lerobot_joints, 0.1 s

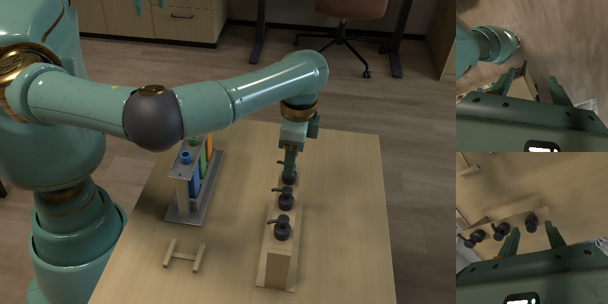R joints 114 50 -111 80 -110 102 -156, 548 -358 180, 0 0 -100, 48 88 0, 52. L joints -20 134 47 129 158 -99 33, 331 236 293, -7 11 -99, 86 51 0, 68. Torso joints 330. Base. Camera 265 -967 776, 18 73 -66, 97 -24 0
{"right_j1.pos": 113.6, "right_j2.pos": 50.2, "right_j3.pos": -110.6, "right_j4.pos": 79.9, "right_j5.pos": -109.9, "right_j6.pos": 101.7, "right_j7.pos": -155.6, "right_grip.pos": 47, "left_j1.pos": -19.9, "left_j2.pos": 134.1, "left_j3.pos": 47.4, "left_j4.pos": 128.6, "left_j5.pos": 157.8, "left_j6.pos": -98.9, "left_j7.pos": 32.6, "left_grip.pos": 62, "t1.pos": 330.0, "forward.pos": 0.0, "left.pos": 0.0, "turn_left.pos": 0.0}

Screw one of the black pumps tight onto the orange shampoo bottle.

{"right_j1.pos": 109.9, "right_j2.pos": 50.4, "right_j3.pos": -110.1, "right_j4.pos": 80.1, "right_j5.pos": -110.1, "right_j6.pos": 97.8, "right_j7.pos": -153.5, "right_grip.pos": 47, "left_j1.pos": -19.9, "left_j2.pos": 134.1, "left_j3.pos": 47.4, "left_j4.pos": 128.6, "left_j5.pos": 157.9, "left_j6.pos": -98.9, "left_j7.pos": 32.6, "left_grip.pos": 62, "t1.pos": 330.0, "forward.pos": 0.0, "left.pos": 0.0, "turn_left.pos": 0.0}
